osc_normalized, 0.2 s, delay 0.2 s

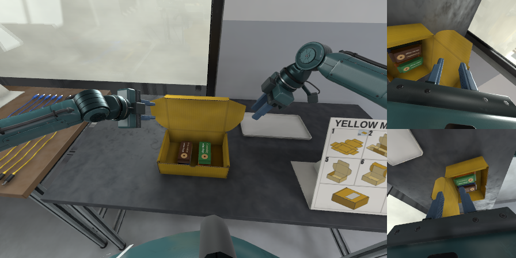R 586 -152 229, 11 41 -90, -99 8 -8, 35. L 570 201 216, 73 -37 -58, 65 7 76, 35. Base. Head 6 43. Camera 112 8 575, 73 7 -68, 10 -100 0

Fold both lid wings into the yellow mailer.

[0.109, 0.021, 0.009, -0.002, -0.018, -0.005, 0.37, 0.132, 0.098, 0.068, -0.043, 0.329, 0.015, 0.37, 0.000, 0.000, 0.000, 0.000, 0.000]
